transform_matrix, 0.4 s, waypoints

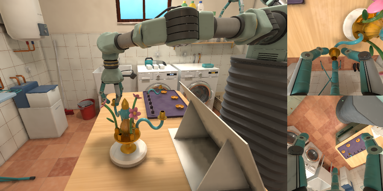R 362 -125 570, 0 0 -100, 0 100 0, 142, tips 0 -82 147, 71 41 147, -71 41 147. L 307 730 193, 1 2 -100, -100 -6 -1, 38, tips 0 27 147, 23 -14 147, -23 -14 147. Base. Camera -266 885 452, 82 -44 -38, -48 -88 -2
right matrix: -1.000 0.002 -0.003 0.362 0.002 1.000 0.000 -0.125 0.003 0.000 -1.000 0.570; gripper: 0.142; thumb: 0.000 -0.082 0.147; index: 0.071 0.041 0.147; middle: -0.071 0.041 0.147
left matrix: 0.062 -0.998 0.006 0.307 -0.998 -0.062 0.016 0.730 -0.016 -0.007 -1.000 0.193; gripper: 0.038; thumb: 0.000 0.027 0.147; index: 0.023 -0.014 0.147; middle: -0.023 -0.014 0.147
base: 0.000 0.000 0.000

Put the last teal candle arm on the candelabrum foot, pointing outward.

right matrix: -1.000 0.002 -0.004 0.362 0.002 1.000 0.000 -0.125 0.004 0.000 -1.000 0.570
left matrix: -0.027 -1.000 0.008 0.320 -1.000 0.027 0.015 0.707 -0.015 -0.007 -1.000 0.229; gripper: 0.042; thumb: 0.000 0.029 0.147; index: 0.026 -0.014 0.146; middle: -0.025 -0.015 0.146
